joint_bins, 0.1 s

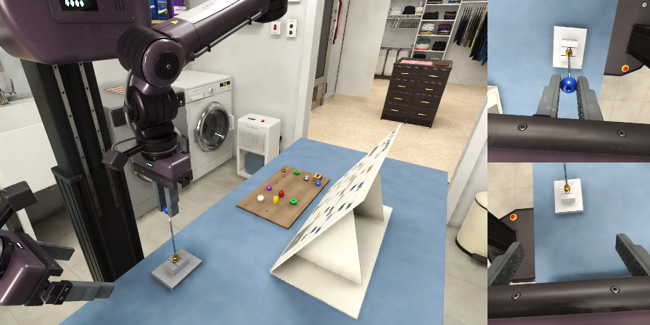R joints -13 51 -4 103 -76 1 4, 326 -224 161, 0 67 -74, 100 0 0, 110. L joints 80 2 -110 98 -71 -12 95, 327 -52 180, 0 0 -100, -100 0 0, 19. Torso joints 916. Base. Camera 704 -320 510, -52 72 -47, 81 58 0

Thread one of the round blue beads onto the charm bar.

128 128 128 128 128 128 128 255 128 128 128 128 128 128 128 38 128 128 128 128
